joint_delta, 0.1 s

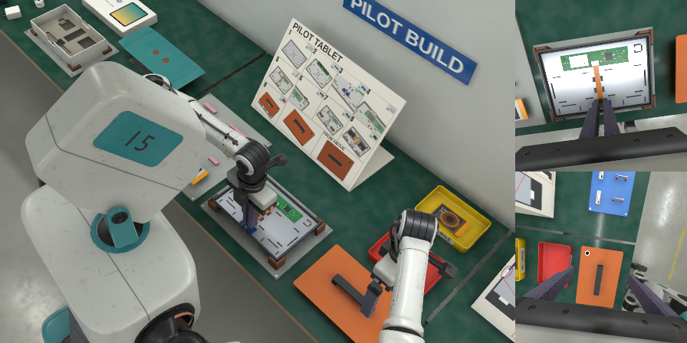R joints 104 51 -98 89 -81 94 -59, 502 -301 165, 0 0 -100, -99 -12 0, 128. L joints 80 27 -87 105 81 -91 85, 412 72 46, 0 0 -100, 12 -99 0, 9. Torso joints 354. Base. Camera -70 -549 1313, 37 47 -80, 80 -60 3

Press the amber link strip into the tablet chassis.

R500500500499500500500500 L505494507456506498462491 B500500500
